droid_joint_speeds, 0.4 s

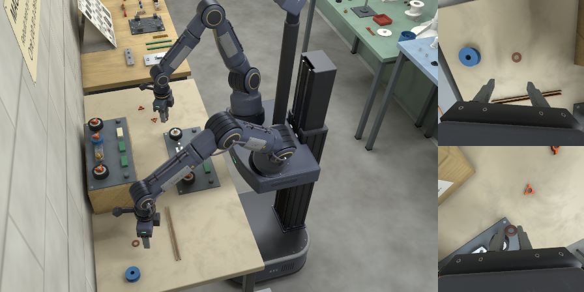R joints -29 28 -30 111 -10 46 39, 421 -196 87, 0 0 -100, -50 -87 0, 27. L joints 6 45 -16 68 -7 61 -29, 578 368 74, 4 -2 -100, -26 -97 0, 70. Torso joints 530. Camera 551 1184 1304, -18 -68 -71, -97 26 0

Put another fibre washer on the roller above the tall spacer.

[-0.35, 0.03, 0.06, 0.18, 0.00, -0.08, 0.42, 1.00, 0.39, 0.59, 0.05, -1.27, 0.13, 0.56, -0.16, 0.36, 0.000]
